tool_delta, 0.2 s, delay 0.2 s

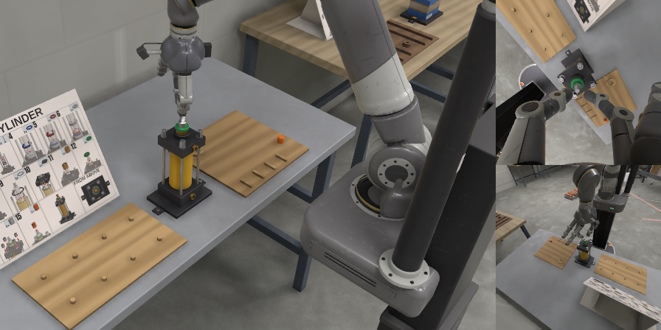R -83 809 1258, 0 100 0, -24 0 97, 19, tips 0 -22 177, 30 124 157, 0 20 178, -30 125 157. Base. Camera 1101, 6 62 79, 100 -10 0

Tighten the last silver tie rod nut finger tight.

R537504554500500508499t500501500i500500500m500499500r500500500 B500500500
